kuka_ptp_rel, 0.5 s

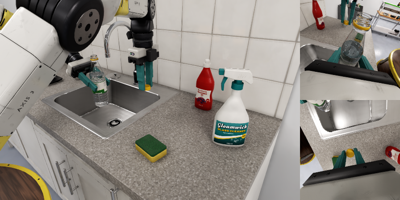R joints 6 41 30 65 -29 82 -66, 696 -83 1082, 0 0 -100, 100 0 0, 30. L joints 32 36 23 93 41 67 -120, 632 107 1058, 7 -86 -50, -100 -9 0, 58. Camera 182 -557 1384, 66 59 -46, 65 -76 -4

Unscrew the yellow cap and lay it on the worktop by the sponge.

R: PTP_REL {A1 2.95, A2 5.05, A3 -6.47, A4 6.97, A5 0.24, A6 -13.82, A7 14.77}
R: GRIP(20.8)
L: GRIP(47.5)
